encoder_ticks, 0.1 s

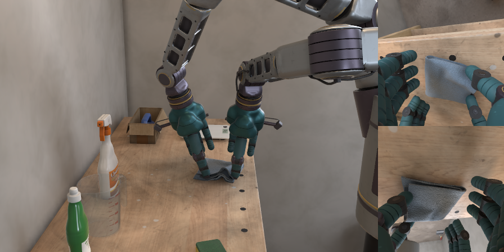R joints 11 58 -59 105 33 41 53, 307 -643 51, -34 7 -94, -59 -79 16, 129, tips 0 -80 232, 37 78 235, 0 77 235, -37 77 234. L joints -27 100 54 91 -92 56 -22, 223 -545 55, -12 -25 -96, 78 57 -25, 109, tips 0 71 232, 37 -64 234, 0 -66 234, -37 -66 234. Torso joints 280. Camera 1315 472 699, -61 -72 -33, -76 65 0
2169,2704,1376,3241,2425,2518,2651,129,0,-80,232,37,78,235,0,77,235,-37,77,234,1745,3181,2666,3087,999,2681,1792,109,0,71,232,37,-64,234,0,-66,234,-37,-66,234,280

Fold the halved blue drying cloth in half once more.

2156,2732,1359,3218,2412,2554,2687,129,0,-80,232,37,78,234,0,78,235,-37,78,234,1765,3182,2670,3100,977,2666,1853,100,0,66,232,37,-60,234,0,-61,234,-37,-61,234,279
